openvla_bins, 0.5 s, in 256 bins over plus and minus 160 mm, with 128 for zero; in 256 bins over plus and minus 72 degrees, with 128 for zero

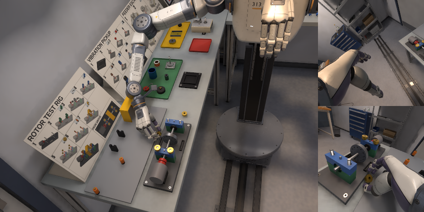R -6 122 1165, 57 70 44, -13 60 -79, 37, tips 18 21 124, 24 73 126, 7 74 125, -10 40 66, -21 39 59. L 307 -187 741, 16 67 73, 30 -73 61, 96, tips 15 12 123, 21 -106 124, 4 -106 125, -13 -107 122, -28 -104 102. Base. Camera 948, -16 -67 -73

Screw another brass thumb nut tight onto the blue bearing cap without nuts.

128 128 128 128 128 128 59 129 135 128 128 120 128 128 121 128 128 128 128 128 128 128 128 128 128 128 128 128 255 128 128 128 128 128 128 128 128 128 128 128 128 128 128 128 128 128 128
